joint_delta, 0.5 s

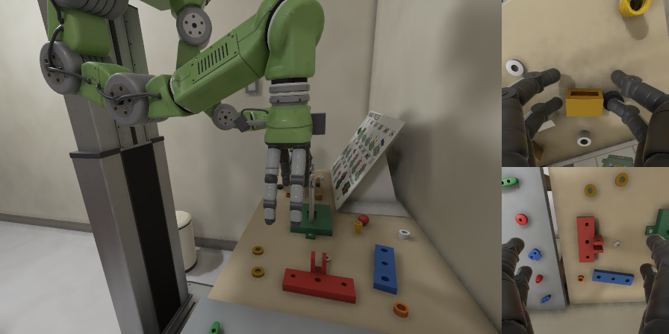R joints 6 -26 80 58 59 -147 -37, 460 -235 183, 0 0 -100, 0 100 0, 126, tips 18 -74 147, 18 74 147, -18 74 147, -18 -74 147. L joints 30 -14 43 67 140 118 -6, 413 393 27, 1 1 -100, 43 90 1, 53, tips 18 34 147, 18 -35 146, -18 -35 146, -18 35 146. Torso joints 767. Base. Camera 513 -601 345, -30 91 -28, 95 29 -6

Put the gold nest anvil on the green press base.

R500500501499500499501500t500500500i500500500m500500500r500500500 L501505497493501501499484t500491500i500509500m500510500r500497500 B500500500
